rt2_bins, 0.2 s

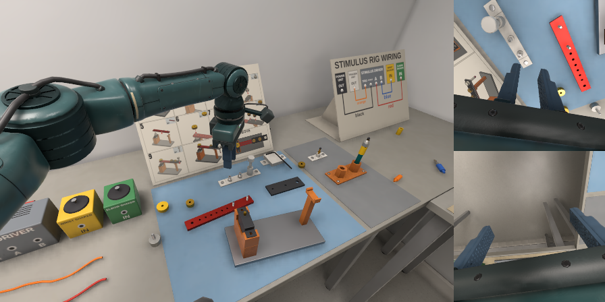R 179 -397 1083, 0 0 -100, 91 42 0, 110. L 535 -58 953, 0 -1 -100, -92 40 0, 27. Base. Head -6 37. Camera 116 -9 1302, 79 -8 -60, -10 -100 0

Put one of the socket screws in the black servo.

0 128 128 128 128 128 128 0 140 129 102 129 128 165 193 128 128 128 128 128
